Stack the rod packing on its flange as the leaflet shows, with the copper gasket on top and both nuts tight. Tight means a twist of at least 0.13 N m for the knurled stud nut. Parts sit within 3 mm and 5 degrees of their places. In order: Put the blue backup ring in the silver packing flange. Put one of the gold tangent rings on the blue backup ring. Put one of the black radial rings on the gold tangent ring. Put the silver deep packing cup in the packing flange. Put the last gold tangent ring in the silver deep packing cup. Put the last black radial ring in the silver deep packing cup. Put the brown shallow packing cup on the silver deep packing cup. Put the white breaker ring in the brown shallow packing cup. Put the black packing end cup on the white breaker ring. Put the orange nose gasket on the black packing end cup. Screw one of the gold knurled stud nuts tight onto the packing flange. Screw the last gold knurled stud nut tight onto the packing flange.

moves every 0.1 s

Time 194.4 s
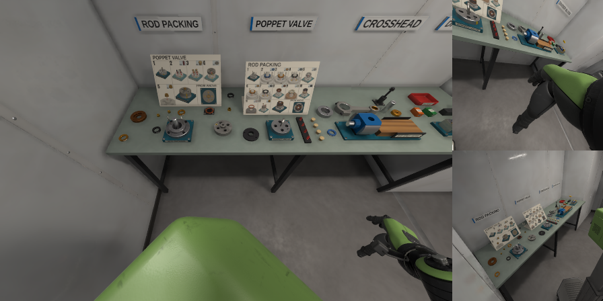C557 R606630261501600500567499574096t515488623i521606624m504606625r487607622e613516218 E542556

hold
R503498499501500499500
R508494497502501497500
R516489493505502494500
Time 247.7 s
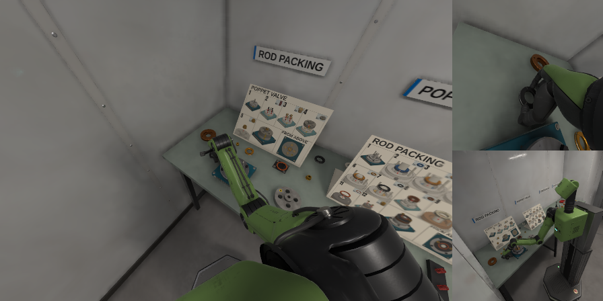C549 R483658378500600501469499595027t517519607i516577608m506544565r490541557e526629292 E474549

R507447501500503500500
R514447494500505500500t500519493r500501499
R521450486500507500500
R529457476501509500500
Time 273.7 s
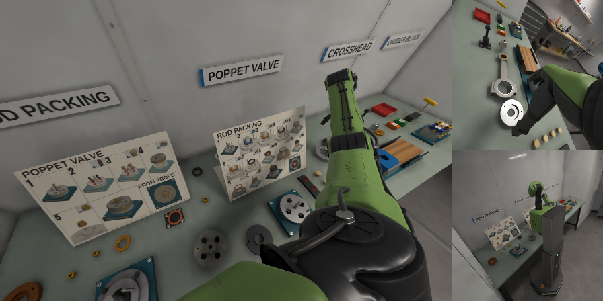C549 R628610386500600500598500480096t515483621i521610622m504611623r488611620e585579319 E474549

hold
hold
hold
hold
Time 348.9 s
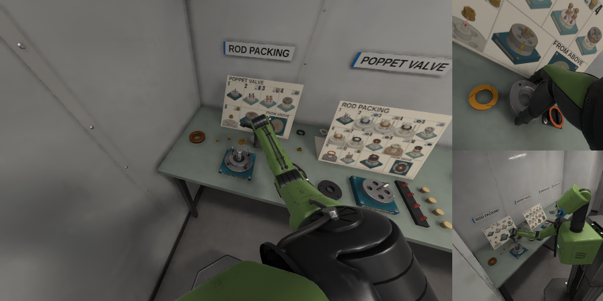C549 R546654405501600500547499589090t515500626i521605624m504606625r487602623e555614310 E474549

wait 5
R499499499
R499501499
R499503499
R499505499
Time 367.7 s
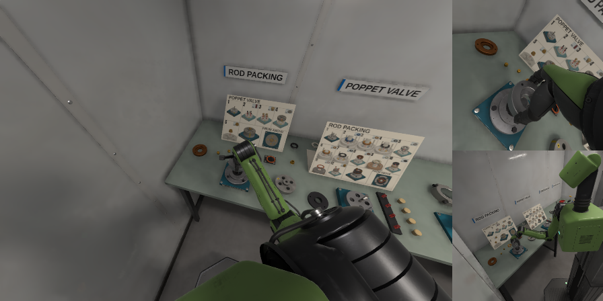C549 R514654365504600498500502600087t518502625i521603625m503605625r486600622e550633282 E474549

hold
hold
hold
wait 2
R500497499
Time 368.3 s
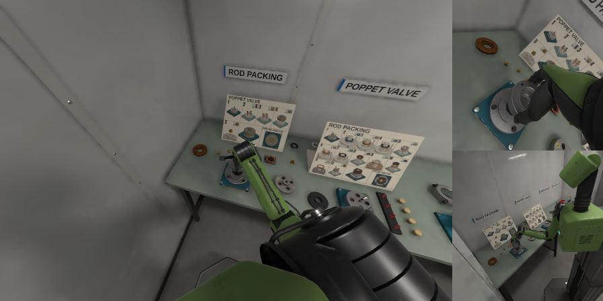C549 R514654365504600498500502600087t518502625i521603625m503605625r486600622e550633282 E474549

hold
R500498499
R500498499e500502502
R500498499e500504501
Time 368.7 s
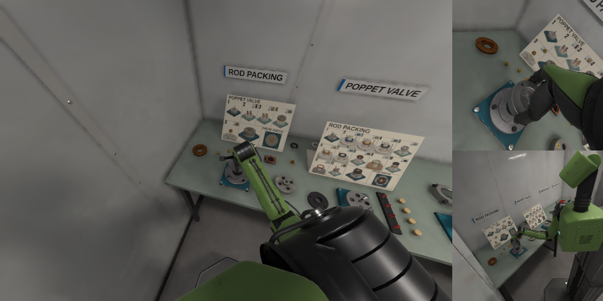C549 R514655365504600498500502600087t518502624i521603625m503605625r486600622e550633282 E474549

R500498499e500504501
R500499499e500503500
R500500499e500503500
R499501499e500504500
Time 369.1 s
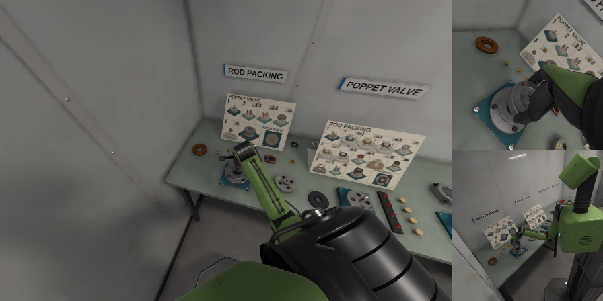C549 R514654365504600498500502600087t518502625i521603625m503605625r486600622e550633282 E474549

R499500499e500504500
R499500499e500504500
R500500499e500504500
R499500499e500505500
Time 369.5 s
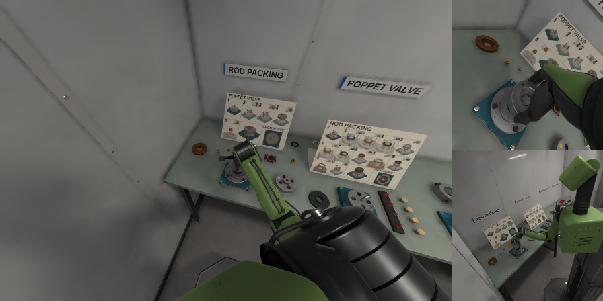C549 R514654365504600498500502600087t518502625i521603625m503605625r486600622e550633282 E474549

R499501499e500505500
R499501499e500505500
R500501499e500505500
R500502499e500506500
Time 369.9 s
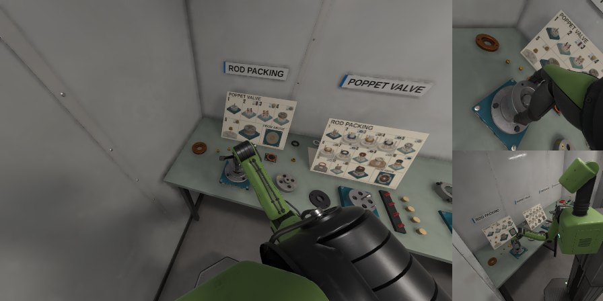C549 R514654365504600498500502600087t518502624i521603625m503605625r486600622e550633282 E474549

R499502499e500506500
R499502499e500506500
R499502499e500506500
R500502499e500506500
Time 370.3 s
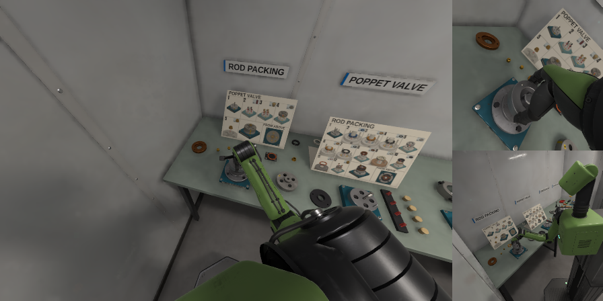C549 R514654365504600498500502600087t519502624i521603625m503605625r486600622e550633282 E474549

R499502499e500506500
R499502499e500506500
R499502499e500506500
R500502499e500505500
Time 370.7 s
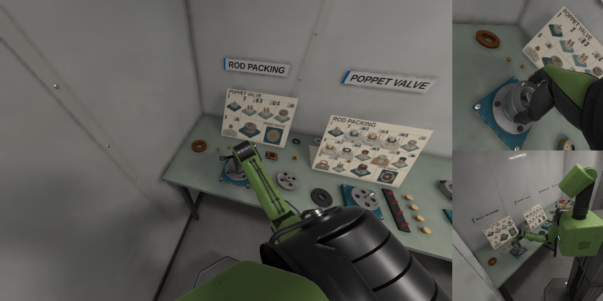C549 R514654365504600498500502600087t519502625i521603625m503605625r486600622e550633282 E474549

R500502499e500505500
R500502499e500505500
R499502499e500506500
R499501499e500506500
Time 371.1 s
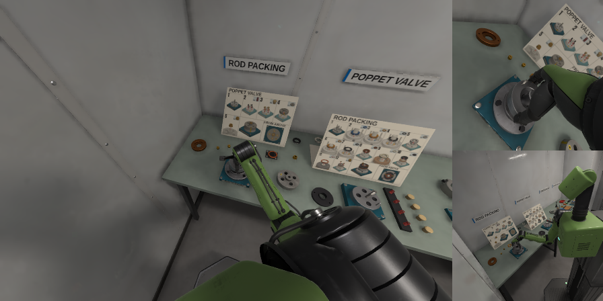C549 R514654365504600498500502600087t519502624i521603625m503605625r486600622e550633282 E474549

R499501499e500505500
R499501499e500505500
R499501499e500505500
R500501499e500504500
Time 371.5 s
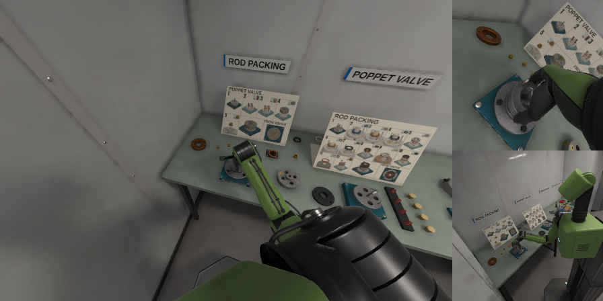C549 R514654365504600498500502600087t519502624i521603625m503605625r486600622e550633282 E474549

R499500499e500504500
R499500499e500504500
R499499499e500504500
R500499499e500503500
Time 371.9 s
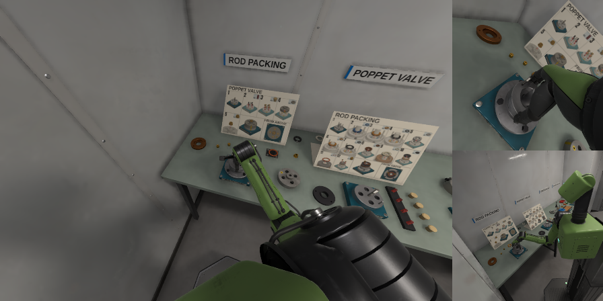C549 R514654365504600498500502600087t518502625i521603625m503605625r486600622e550633282 E474549

R500499499e500503500
R500500499e500503500
R499500499
R499500499
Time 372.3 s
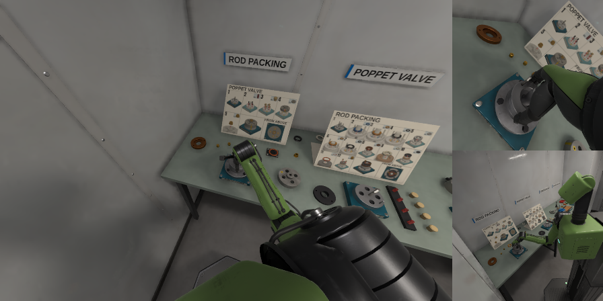C549 R514654365504600499500501600087t518502624i521603625m503605625r486600621e551633283 E474549

hold
R499501499
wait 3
R499503499t499526499i499488503m501493501r501495501
Rt500502500i500499500m500499500r500499500
Rt500499500i500501500m500501500r500502500
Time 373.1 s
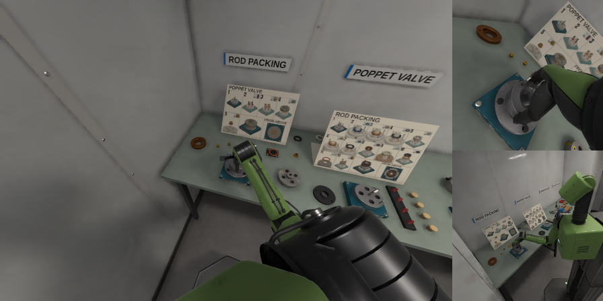C549 R514654365504600499500501600090t519500624i522604624m503606624r486601621e551633283 E474549

Rt500498500i500502500m500503500r500503500
Rt500497500i500502500m500504499r500503500
Rt499492500i499504498m500506497r500506500
Rt498483495i499511493m501511493r501512496
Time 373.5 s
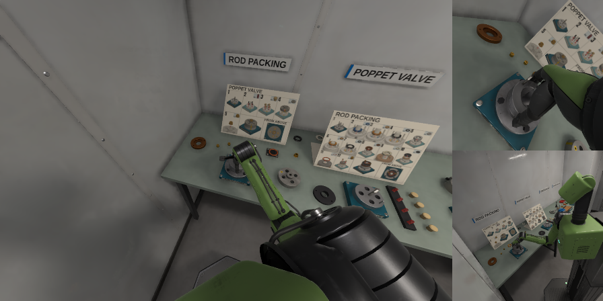C549 R514654365504600498500502600096t518493624i522609623m503611622r486607621e550633283 E474549

Rt497486495i499514491m501507496r501508497
Rt498492496i500505497m501502499r501504498
Ri500496503m500496503
R500498500t499499499i500492505r501500500
